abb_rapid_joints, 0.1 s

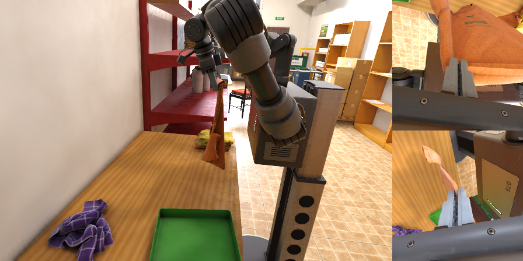R joints 149 34 -98 115 -71 75 98, 302 -161 1258, -32 21 -92, -95 -3 32, 4. L joints 147 30 -94 114 -67 73 17, 302 128 1260, -32 -21 -92, 7 -98 20, 3. Torso joints 684. Base. Camera 270 978 1414, 10 -93 -36, -99 -12 4
T_ROB_R: MoveAbsJ [148.9,33.6,-97.6,114.9,-70.9,74.7,98.0], vmax, fine, tool0;
T_ROB_R: g_MoveTo 3.6;
T_ROB_L: MoveAbsJ [146.5,30.3,-94.3,113.6,-66.6,73.3,17.3], vmax, fine, tool0;
T_ROB_L: g_MoveTo 2.9;
Set_torso [684.0];
Set_base [0.0,0.0,0.0];

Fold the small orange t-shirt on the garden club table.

T_ROB_R: MoveAbsJ [148.9,33.6,-97.7,114.8,-71.0,74.7,97.9], vmax, fine, tool0;
T_ROB_R: g_MoveTo 0.5;
T_ROB_L: MoveAbsJ [146.6,30.2,-94.4,113.5,-66.6,73.3,17.1], vmax, fine, tool0;
T_ROB_L: g_MoveTo 0.0;
